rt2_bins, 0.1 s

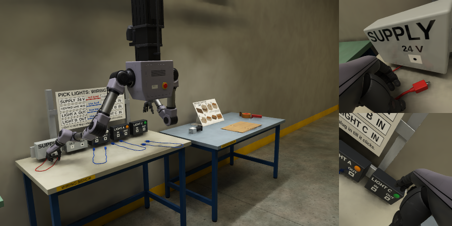R 385 -271 245, 0 0 -100, 100 0 0, 96, tips 15 -12 123, 26 105 124, 5 106 125, -16 106 122, -40 102 103. L 427 549 24, 16 -13 -98, -63 -78 0, 28, tips 15 -25 124, 22 -69 125, 5 -69 125, -11 -40 66, -27 -37 59. Base. Camera -1439 1149 677, 72 -66 -19, -68 -73 -3

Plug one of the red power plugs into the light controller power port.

0 128 128 128 128 128 128 0 128 128 128 128 128 128 128 128 128 128 128 128 128 128 128 126 126 135 125 126 137 167 128 128 128 128 128 128 128 128 128 128 128 128 128 128 128 128 128 128
